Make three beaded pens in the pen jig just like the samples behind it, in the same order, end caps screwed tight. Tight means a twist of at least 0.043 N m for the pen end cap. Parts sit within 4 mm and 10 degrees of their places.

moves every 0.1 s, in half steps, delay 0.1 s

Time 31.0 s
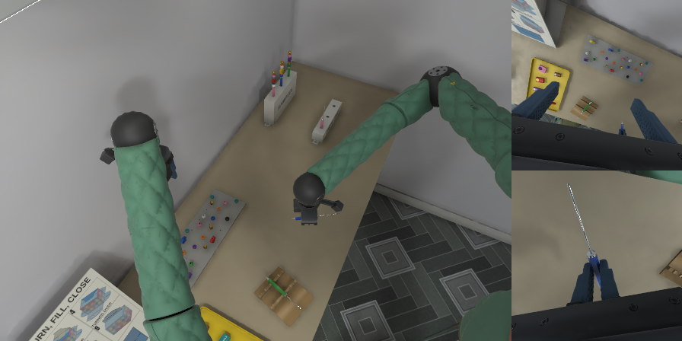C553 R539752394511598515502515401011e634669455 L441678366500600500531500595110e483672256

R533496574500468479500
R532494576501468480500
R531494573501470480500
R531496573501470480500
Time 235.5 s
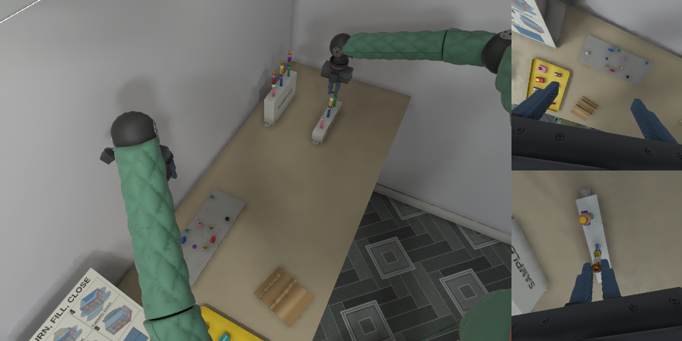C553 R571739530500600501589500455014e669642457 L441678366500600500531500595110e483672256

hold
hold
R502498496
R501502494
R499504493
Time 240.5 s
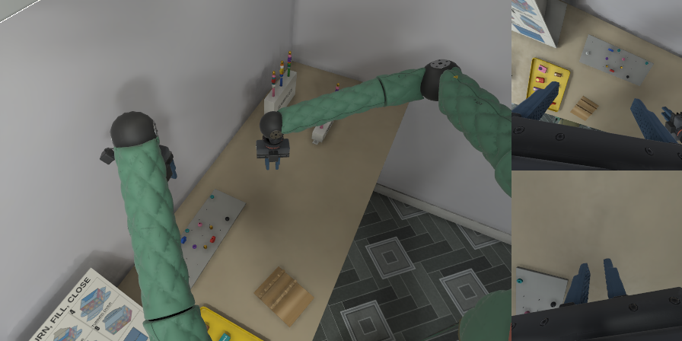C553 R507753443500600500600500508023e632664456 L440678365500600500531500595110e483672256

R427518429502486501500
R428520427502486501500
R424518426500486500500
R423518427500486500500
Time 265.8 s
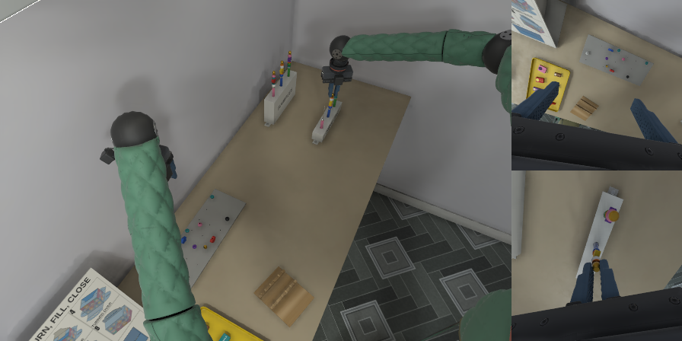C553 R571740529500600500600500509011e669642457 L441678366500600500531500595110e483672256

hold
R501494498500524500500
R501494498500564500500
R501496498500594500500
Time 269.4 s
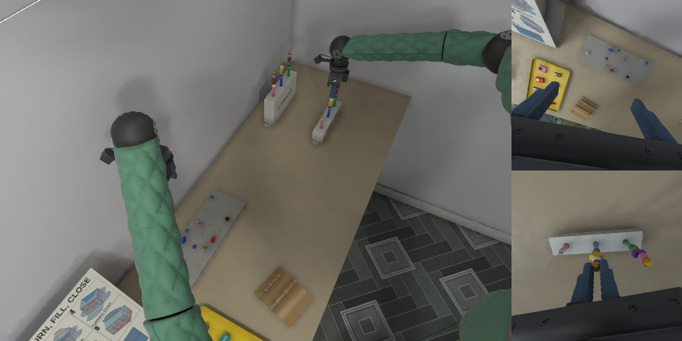C553 R571740529500600500531500595014e669642457 L441678365500600500531500595110e483672256

R502496496500474500500
R502496496500430500500
R502496496500402500500
R502496496500394500500
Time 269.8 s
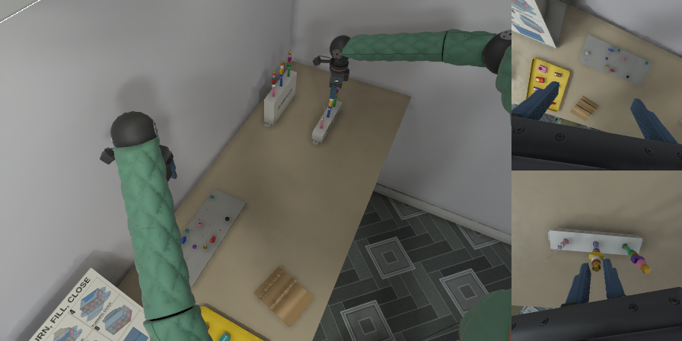C553 R571740529500600500506500600020e669642457 L441678366500600500531500595110e483672256

R502496496500392500500
R501496498500390500500
R501494498500392500500
R502496496500392500500
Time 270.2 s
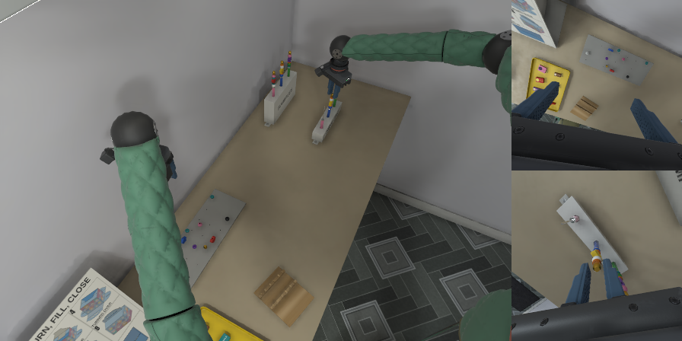C553 R571740529500600500431500572020e669642457 L441678365500600500531500595110e483672256

R502496496502394501500
R502496496502392501500
R502494496501390498500e472510506
R502494496501392498500
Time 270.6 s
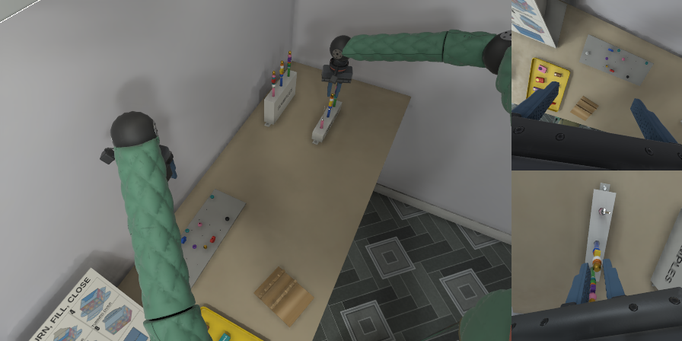C553 R571740529500600500400500498020e670642457 L441678366500600500531500595110e483672256

R500492500500390500500
R504498497500390500500
R502496496500392500500
R501496498500392500500
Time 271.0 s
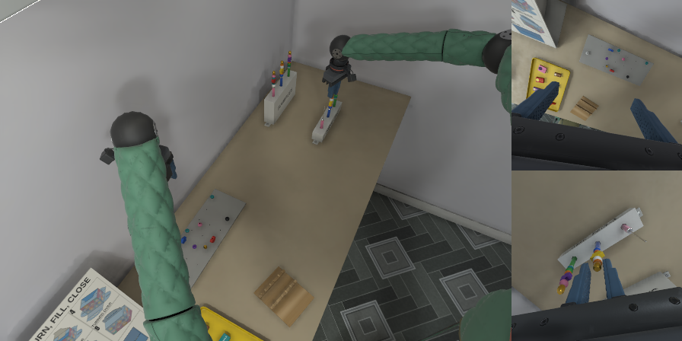C553 R571740529500600500434500425020e669642457 L440678365500600500531500595110e483672256

R501496498500392500500
R502496496502390501500
R502496496502390501500
R502494496500390500500
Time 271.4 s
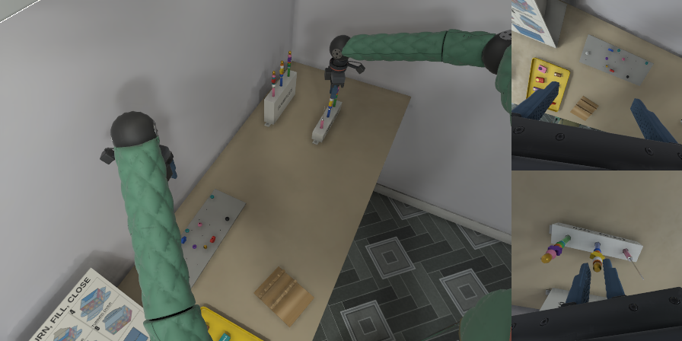C553 R571740529500600500510500400020e669642457 L441678366500600500531500595110e483672256

R502494496501392498500
R501496498502390501500
R501496498502392501500
R502494496500392500500
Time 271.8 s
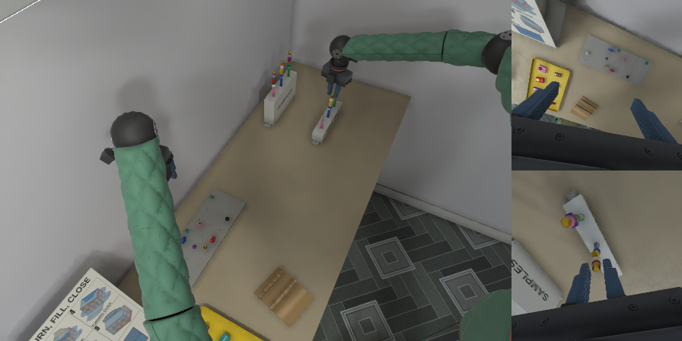C553 R571740529499600500581501441020e669642457 L440678365500600500531500595110e483672256

R502494496500392500500
R501496498502394501500
R501496498502392501500
R502496496501390498500e472512506
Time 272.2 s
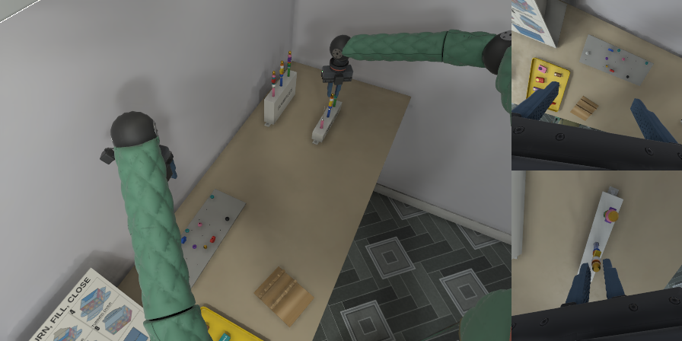C553 R571740529499600500598501518020e670642457 L441678366500600500531500595110e483672256

R502496496501416498500
R499492497500458500500
hold
hold
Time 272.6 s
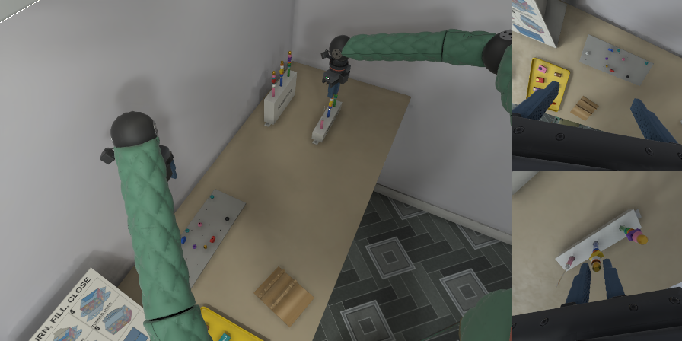C553 R571740529500600500571500570020e669642457 L440678365500600500531500595110e483672256

R501496498502500501488
hold
hold
hold
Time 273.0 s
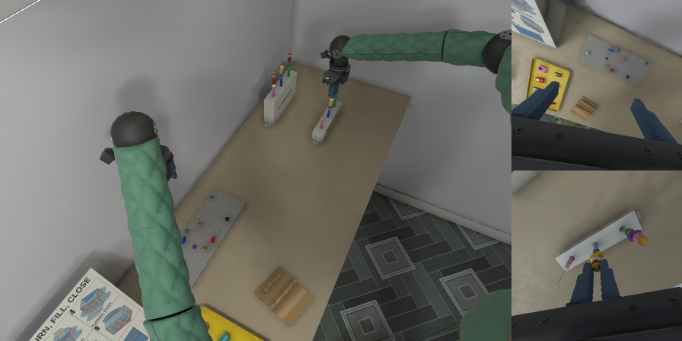C553 R571740529500600500571500571012e669642457 L441678366500600500531500595110e483672256

R502496496500524500500
R504496497499566502500
R504496497499594502500
R502496496500604500500
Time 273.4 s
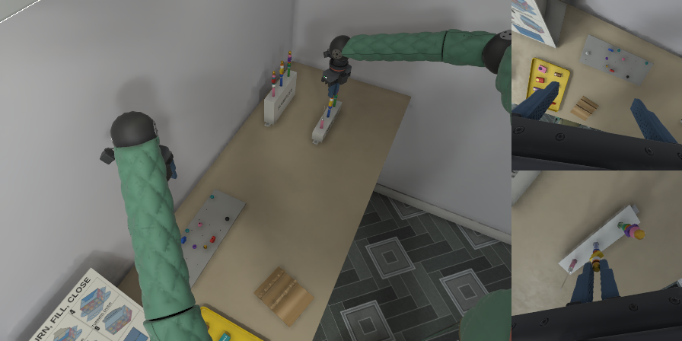C553 R571740529499600500585500553011e669642457 L440678365500600500531500595110e483672256

R502496496500604500500
R501496498500602500500
R501496498500602500500
R502496496500604500500
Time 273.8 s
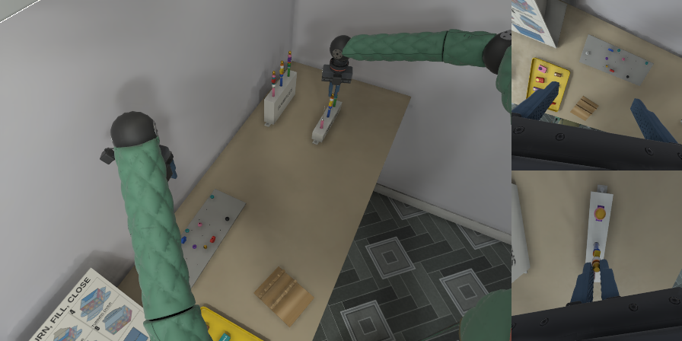C553 R571740529499600500597501477011e669642457 L441678365500600500531500595110e483672256

R502496496500602500500
R502496496500602500500
R501496498500602500500
R501496498500602500500
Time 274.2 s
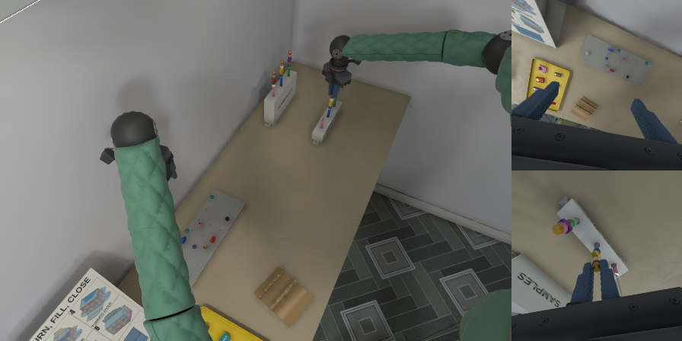C553 R571740529500600500552500415011e669642457 L441678365500600500531500595110e483672256

R502496496502600501500
R502496496502602501500
R501496498500606500500e476512503
R501496498500602500500
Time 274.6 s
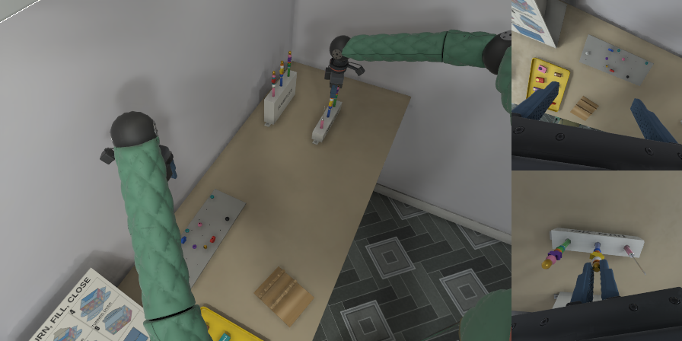C553 R571740529500600501477501403011e670642457 L441678366500600500531500595110e483672256

R501494498500604500500
R502496496500604500500
R502496496500604500500
R502496496502604501500
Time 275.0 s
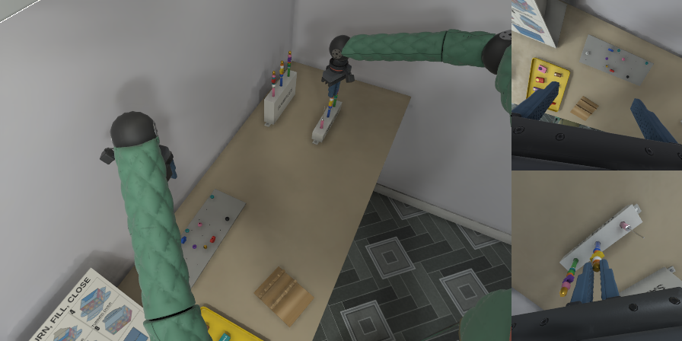C553 R571740529500600500415500447011e669642457 L440678366500600500531500595110e483672256

R501496498502604501500
R503496499500604500500
R504496497500604500500
R502496496500602500500
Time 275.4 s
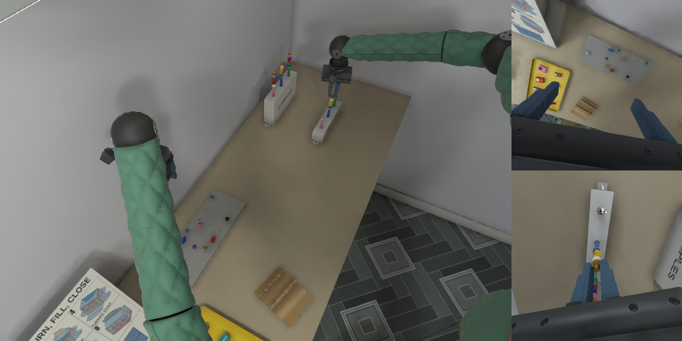C553 R571740529501600500403500524012e669642457 L441678365500600500531500595110e483672256

R502496496500602500500
R502496496502604501500
R502496496502578501500
R501496498500538500500
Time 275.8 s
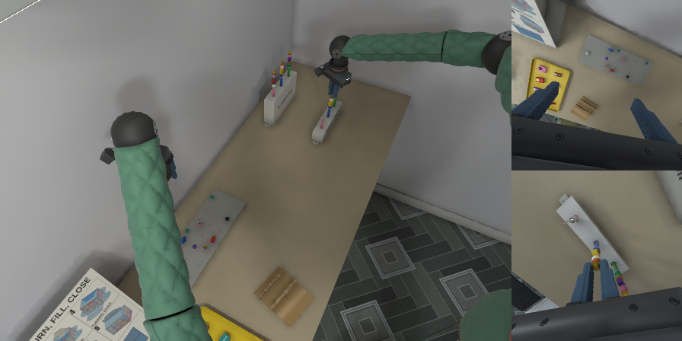C553 R571740529500600500448500585012e669642457 L441678366500600500531500595110e483672256

hold
hold
hold
R502496496502474501500
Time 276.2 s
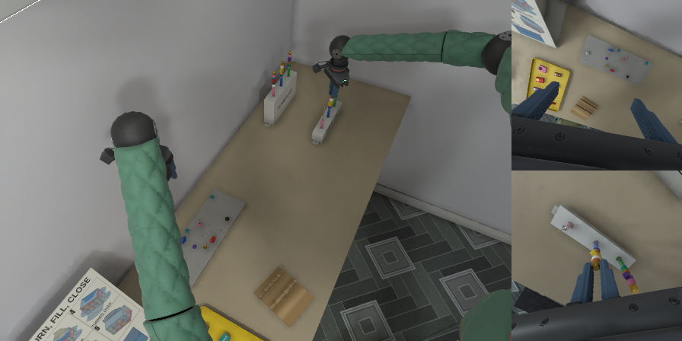C553 R571740529500600500463501593011e669643457 L441678365500600500531500595110e483672256

R502496496502454501515e478512504
R502496496500466500510
hold
hold
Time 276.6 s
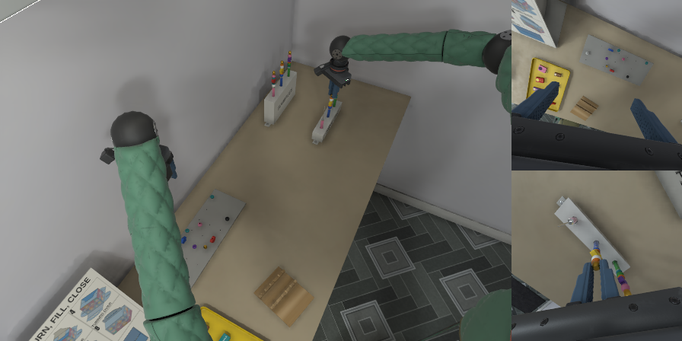C553 R571740529500600500443500582013e669642457 L441678365500600500531500595110e483672256

hold
hold
R502478496
R504462493
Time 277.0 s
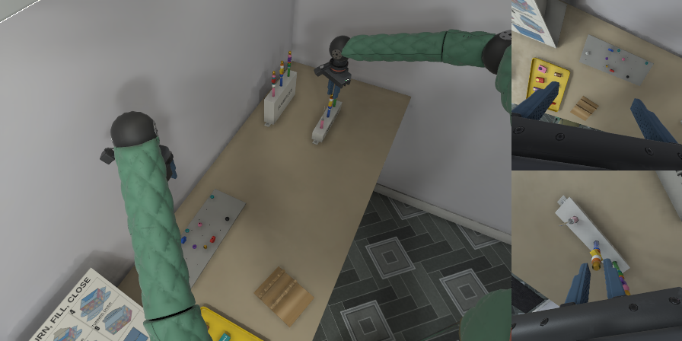C553 R571740529500600500443500582021e669642457 L440678366500600500531500595110e483672256

R511460467500492500500
R513470437500484500500
R492486417500482500500
R466504410500480500500
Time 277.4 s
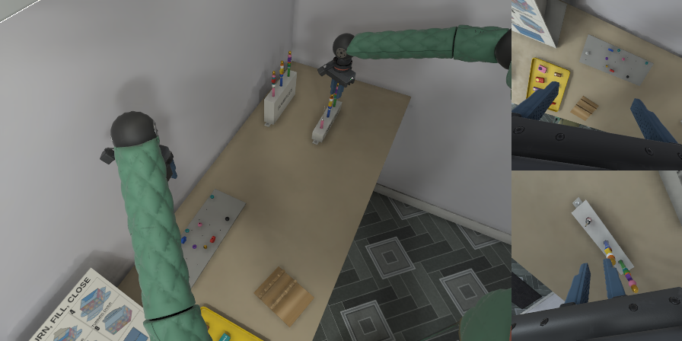C553 R573734520500600500437500577021e675637456 L441678365500600500531500595110e483672256

R445514412499480502500
R434514415499480502504
R432512419500480500500
R433512417500480500500
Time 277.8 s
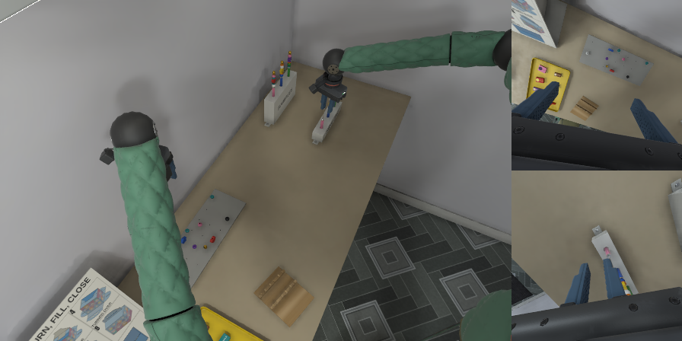C553 R560737501500600500425500567026e674639456 L440678366500600500531500595110e483672256

R435512418500480500497e440534511
R435512418500480500500
R431512416500480500500
R433516417498480499500
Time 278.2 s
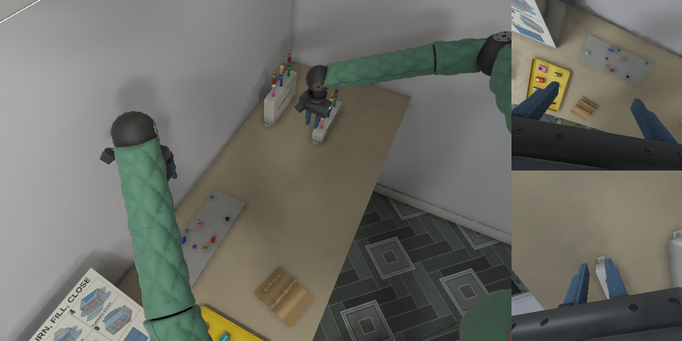C553 R545740484500600501416500555022e665644457 L441678365500600500531500595110e483672256

R434514420500480500500
R434514420500480500500
R436512421500480500500
R437510419499480502500
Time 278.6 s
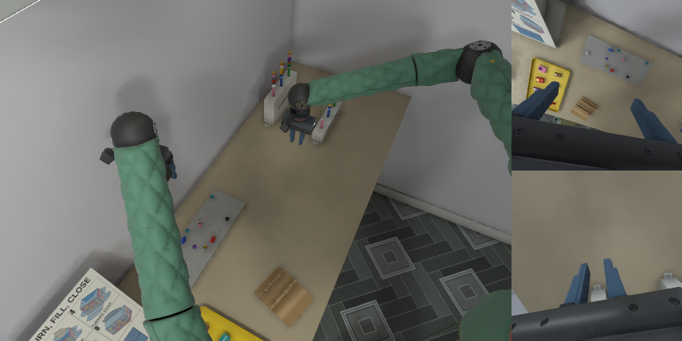C553 R530744467501600500409500541022e654651458 L440678366500600500531500595110e483672256

R435510418499480502500e422534497
R436512421500480500504
R432512419500480500500
R437514419500480500500
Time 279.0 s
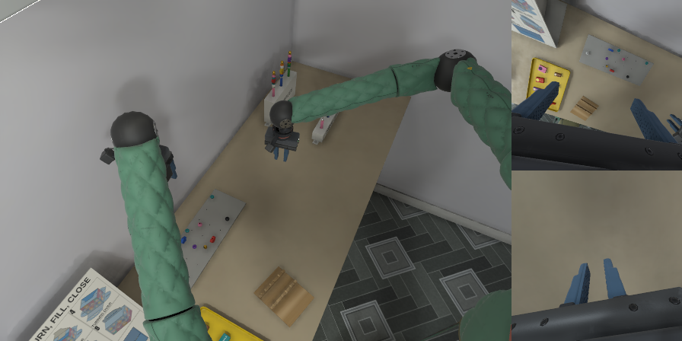C553 R516748449500600500404500526022e640657458 L441678365500600500531500595110e483672256

R435512418500480500500
R434512420502480501500
R434512420502480501500e408536478
R433512417500480500500e405534474
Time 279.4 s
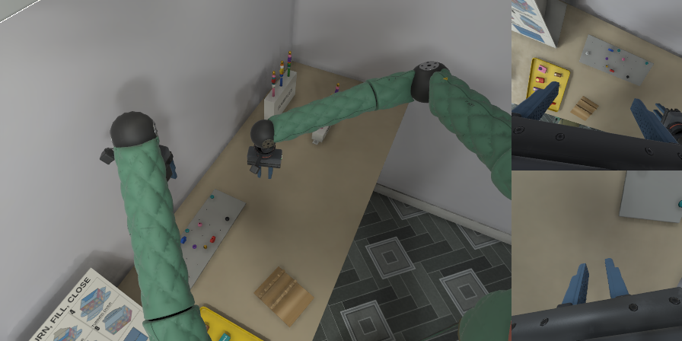C553 R501752432500600500401500511026e625665455 L440678366500600500531500595110e483672256

R434512420500480500500e411536471
R437514419500480500503e411538466
R435514418500480500500e409534463
R435514422499480502500e410530461
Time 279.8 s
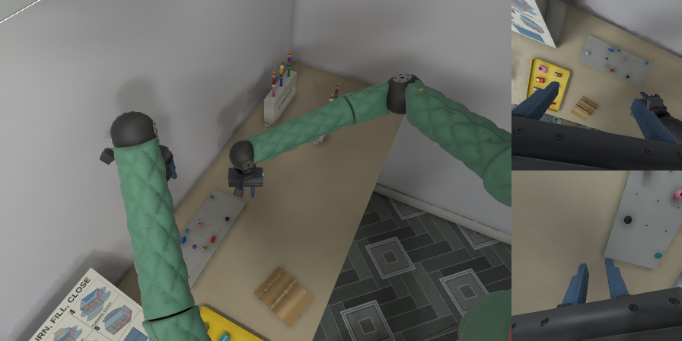C553 R486755414501600500400501496029e607671450 L440678365500600500531500595110e483672256

R434514420499480502495
R434512420502480501500
R436512421502480501500
R433514417500480500500e406524443
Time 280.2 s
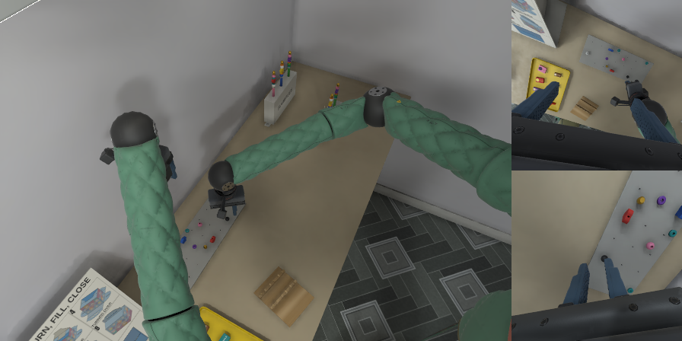C553 R471759397500600500402500481024e590676442 L440678365500600500531500595110e483672256

R432512419500480500500
R432510419501480503500
R437510419501480503500
R437512419500480500504
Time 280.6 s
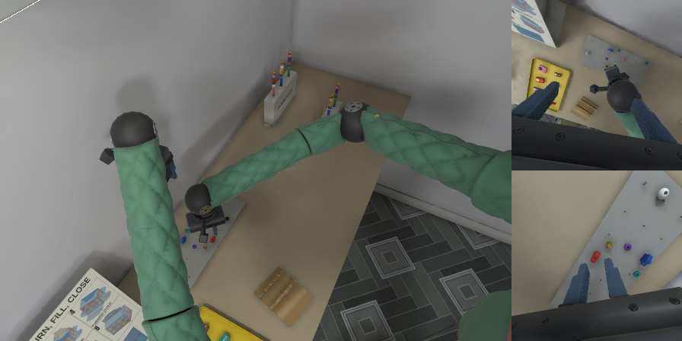C553 R456763380500600500406500466024e572680431 L440678365500600500531500595110e483672256

R434512420500480500500e413516422
R436514421500480500500e416514419
R437516423502482501497e423516416
R447520433501486503500e433518421
